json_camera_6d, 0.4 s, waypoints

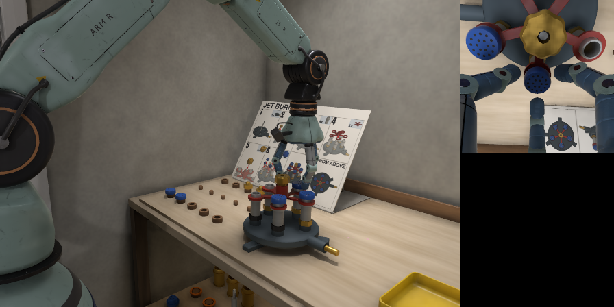R 160 60 811, -1 97 22, -24 -22 95, 43, tips 0 -29 147, 25 15 146, -25 15 147. Camera 379, 0 -97 -23
{"arm": {"position": [0.160, 0.060, 0.811], "rotation": [-0.971, 0.043, -0.234, -0.238, -0.218, 0.946], "gripper": 0.043, "thumb": [0.000, -0.029, 0.147], "index": [0.025, 0.015, 0.146], "middle": [-0.025, 0.015, 0.147]}}

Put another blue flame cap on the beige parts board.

{"arm": {"position": [0.158, 0.069, 0.814], "rotation": [-0.971, 0.044, -0.234, -0.237, -0.219, 0.946], "gripper": 0.035, "thumb": [0.000, -0.025, 0.147], "index": [0.021, 0.012, 0.147], "middle": [-0.021, 0.012, 0.146]}}
